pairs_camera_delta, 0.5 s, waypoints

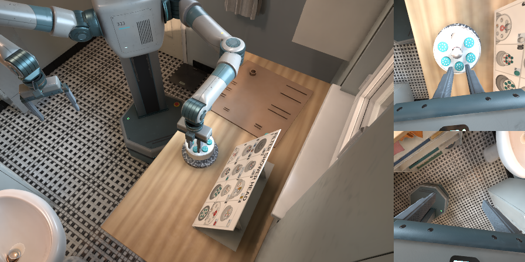R -557 -76 1057, 1 54 84, -94 30 -18, 128. L -8 70 1114, 1 54 84, 88 40 -26, 32. Base. Camera 1088, -1 -55 -84

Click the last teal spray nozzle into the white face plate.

R: position x=+0 y=-1 z=+0 rotation rx=-0.1 ry=+0.0 rz=+0.0 | L: position x=+69 y=-65 z=+13 rotation rx=-0.2 ry=+3.3 rz=+4.7 | base forward=+0 left=+0 turn_left=+0.0
